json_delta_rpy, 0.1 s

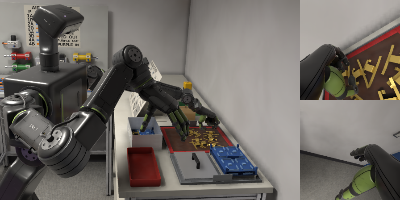R 461 -169 363, 0 0 -100, 100 0 0, 96, tips 15 -12 123, 21 106 124, 4 106 125, -13 107 122, -28 104 102. L 561 629 43, 14 0 -99, -89 -43 -13, 14, tips 17 -26 107, 17 -68 108, 7 -43 74, -10 -40 66, -22 -39 59. Base. Camera 612 -1026 754, -21 92 -33, 97 24 5

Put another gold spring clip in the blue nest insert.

{}
